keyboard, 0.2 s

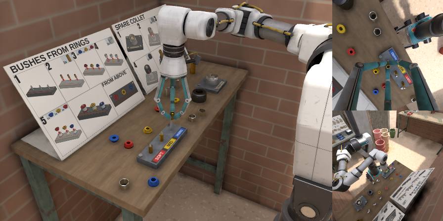R 21 494 745, 0 100 0, -2 0 -100, 8, tips 0 -9 199, 9 5 200, -9 6 200. Base. Camera 573, 0 54 84, 100 0 0

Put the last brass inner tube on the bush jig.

> a1 f1 s1 x8
